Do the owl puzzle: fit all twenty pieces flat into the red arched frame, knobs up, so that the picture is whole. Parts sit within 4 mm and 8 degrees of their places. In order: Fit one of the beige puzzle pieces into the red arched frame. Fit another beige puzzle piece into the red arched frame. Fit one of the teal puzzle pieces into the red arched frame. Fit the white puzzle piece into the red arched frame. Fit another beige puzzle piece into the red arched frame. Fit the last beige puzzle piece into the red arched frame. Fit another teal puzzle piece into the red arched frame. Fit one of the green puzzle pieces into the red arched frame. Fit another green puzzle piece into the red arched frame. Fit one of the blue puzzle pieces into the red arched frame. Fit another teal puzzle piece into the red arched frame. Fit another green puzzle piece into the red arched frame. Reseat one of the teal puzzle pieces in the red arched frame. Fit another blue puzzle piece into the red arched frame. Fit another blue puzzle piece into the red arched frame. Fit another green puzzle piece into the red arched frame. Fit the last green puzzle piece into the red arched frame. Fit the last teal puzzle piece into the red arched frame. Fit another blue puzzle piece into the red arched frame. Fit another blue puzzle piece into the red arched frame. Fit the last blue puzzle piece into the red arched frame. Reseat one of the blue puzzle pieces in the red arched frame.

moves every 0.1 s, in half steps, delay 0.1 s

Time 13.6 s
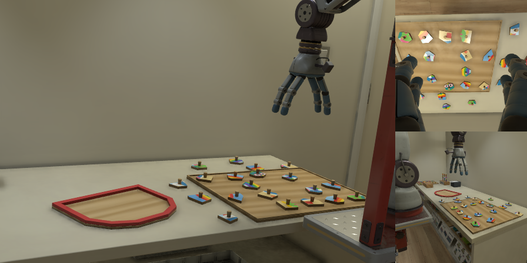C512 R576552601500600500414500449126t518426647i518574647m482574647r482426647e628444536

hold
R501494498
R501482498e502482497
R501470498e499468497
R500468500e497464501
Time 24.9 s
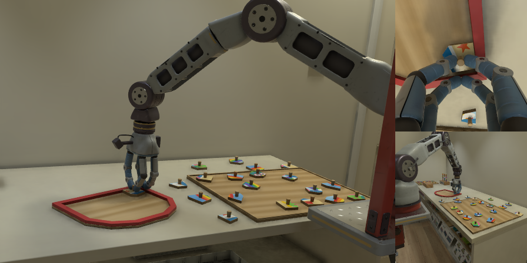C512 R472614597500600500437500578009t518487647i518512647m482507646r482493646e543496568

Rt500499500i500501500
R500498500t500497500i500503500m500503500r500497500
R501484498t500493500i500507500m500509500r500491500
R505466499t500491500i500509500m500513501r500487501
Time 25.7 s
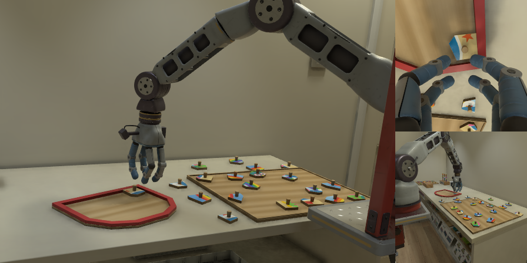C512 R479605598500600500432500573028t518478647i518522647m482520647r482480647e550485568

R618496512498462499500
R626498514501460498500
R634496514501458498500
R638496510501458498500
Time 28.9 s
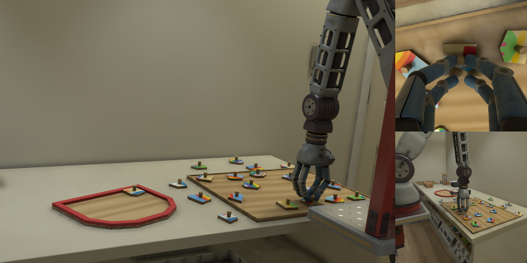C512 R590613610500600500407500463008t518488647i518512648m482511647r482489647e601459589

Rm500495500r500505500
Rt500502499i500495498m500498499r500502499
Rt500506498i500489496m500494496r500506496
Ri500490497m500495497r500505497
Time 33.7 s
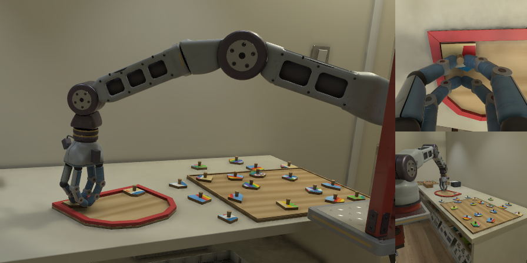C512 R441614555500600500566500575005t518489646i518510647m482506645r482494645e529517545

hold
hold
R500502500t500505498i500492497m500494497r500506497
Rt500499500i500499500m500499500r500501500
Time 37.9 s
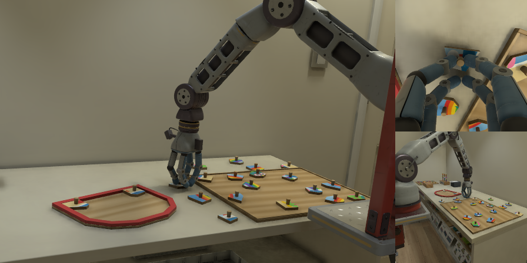C512 R501615621500600500565500576009t518486647i518512647m482508647r482492647e557487583

Rt500509497i500488496m500492496r500508496
R500496500t500513495i500483494m500487493r500513493
R501476498i500484493
R499456495i500484493
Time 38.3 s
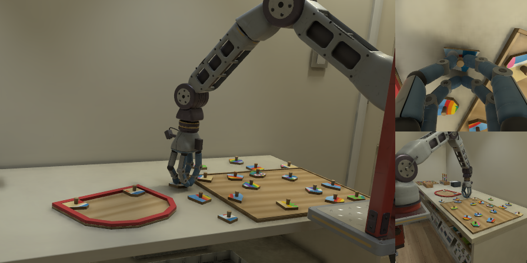C512 R501614621500600500565500576006t518488646i518510647m482506646r482494646e557487583

R486446480500488500500t500509496i500486494m500490495r500510495
R472450465500474500500t500506498i500491497m500495498r500505498
R452470444500458500500t500505498i500492497m500496498r500504498
R437490426498446499500
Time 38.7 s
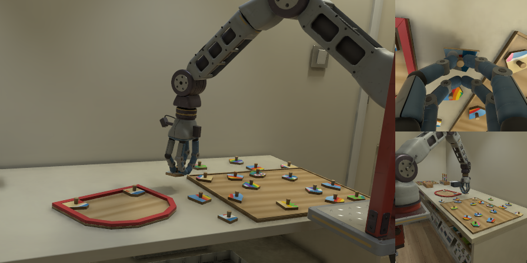C512 R496604614500600500551500586006t518488647i518510647m482506646r482494646e558481576

R425504407498434499500
R418502398500428500500t500506498m500495498r500505498
R414500394500426500500t500508497i500490496m500493497r500507497
R416498395500426500500i500488495m500492496r500508496
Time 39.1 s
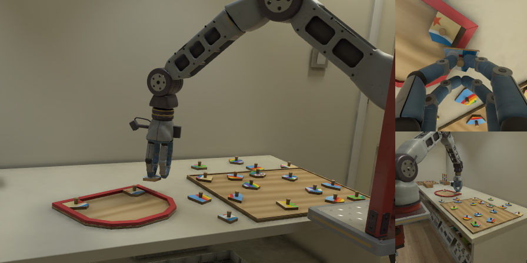C512 R479604593501600500503500600006t518488647i518510647m482506646r482494646e549485565

R416498395499424502500t500509496i500487494m500490495r500510495
R416502395499424502500t500510496i500485494m500489495r500511495
R415506396499426502500t500511495i500484493m500488494r500512494
R416508399500428500500
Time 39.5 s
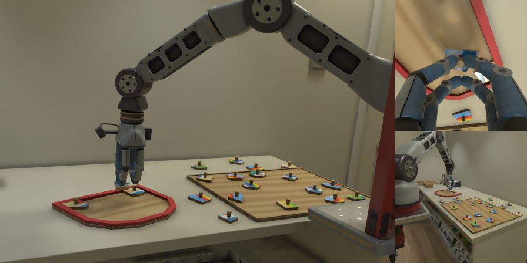C512 R461604572500600500450500587006t518488647i518510647m482506645r482494645e540493553

R426512410500434500500
R437512421499444502500
R455510443497458501500t500510496i500486494m500490495r500510495
R470508461500472500500t500507497i500490496m500494497r500506497
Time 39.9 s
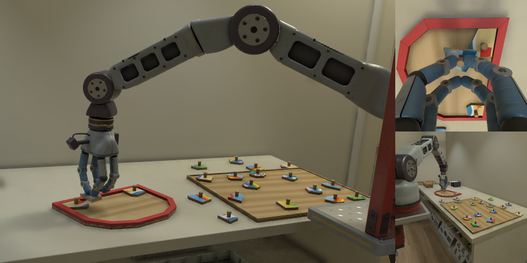C512 R448606555501600500420500559006t518488646i518510647m482506645r482494645e533505545

R485506482500486500500t500505498i500493497m500496499r500504499
R494502494499496502500
Ri500492497
hold
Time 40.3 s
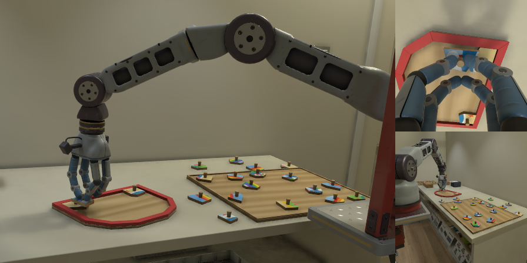C512 R446607553500600500416500554006t518488647i518511647m482506646r482494646e532507543

R500502500
R500510500500504500500
R498520499500508500500
R497522501
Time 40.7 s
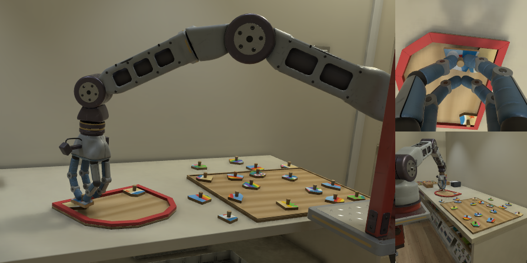C512 R446609553500600500418500557006t518488647i518511647m482506646r482494646e531508543

R499518502
R501514503
R502512501
R497510501
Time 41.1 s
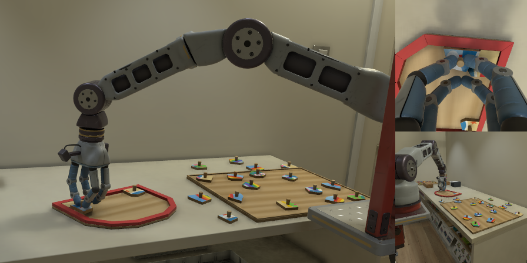C512 R445612553500600500418500557006t518488647i518511647m482506646r482494646e531510544

R495508501
hold
hold
hold
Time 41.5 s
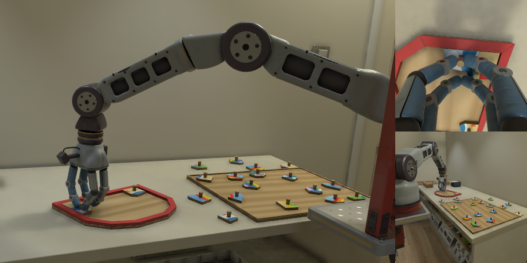C512 R445614553500600500418500557006t518488647i518511647m482506646r482494646e530512544

Rt500503499i500496499m500498499r500502499
Rt500501500i500499500m500499500r500501500
R500502500t500499500i500501500m500501500r500499500
Rm500501500r500499500
Rt500499500i500501500m500501500r500499500
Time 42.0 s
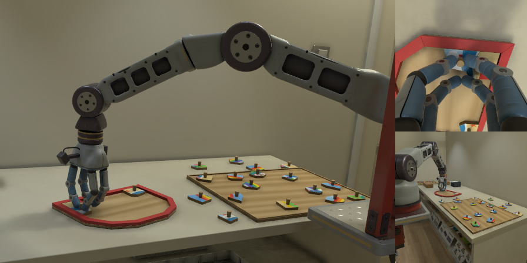C512 R445614553500600500418500557009t518486647i518512647m482507646r482492646e530512544

R500496500t500499500i500502500m500502500r500498500
R499482502t500495500i500506500m500505500r500495500
R505466503500498500500t500492499i500509499m500511500r500489500
R522454506500488500500t500492499i500509499m500512500r500488500
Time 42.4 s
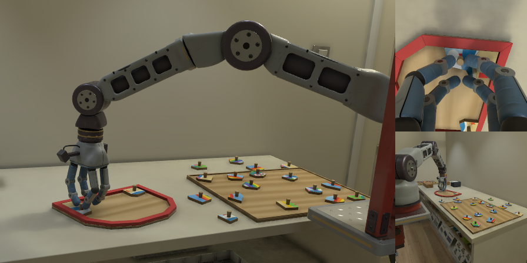C512 R445610554500600500418500557018t518482647i518517647m482512646r482488646e531509544

R545456510500476500500
R572470512500458500500t500499500i500503500m500506500r500494500
R594490514500444500500
R614500516501434498500
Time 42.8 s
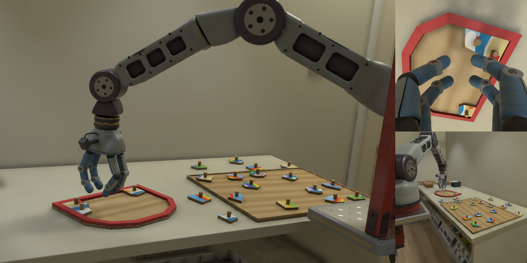C512 R459604556499600500405499532028t518478646i518522646m482522646r482478646e539492545

R623504519501430498500
R625500520501426498500
R625498520498426499500
R628494520499426497500
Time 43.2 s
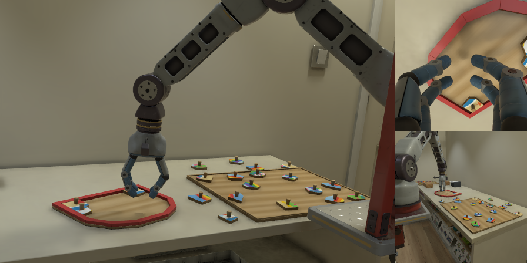C512 R484604560499600500402499480028t518478646i518522647m482522646r482478646e551475547

R632496520501426498500
R630498519501424498500
R627504521501426498500
R611512521501434498500
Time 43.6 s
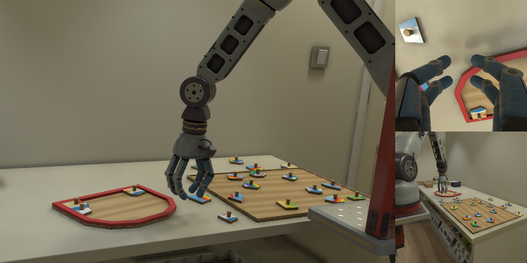C512 R512604564499600501426500433028t518478646i518522647m482522646r482478646e564464550

R594518518499442497500
R569516513499458497500
R546510509500472500500
R521506503500486500500
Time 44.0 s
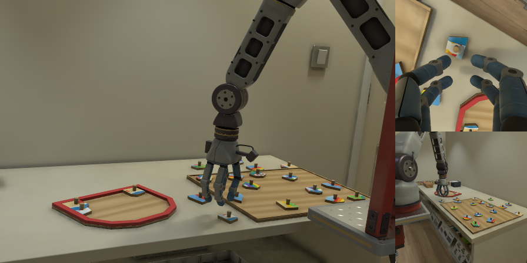C512 R527607567499600500451500413028t518478646i518522647m482522646r482478646e568461553

R506502501
hold
hold
R500516500t500503500i500497500m500497500r500503500
R500532500t500504500i500495500m500496500r500504500
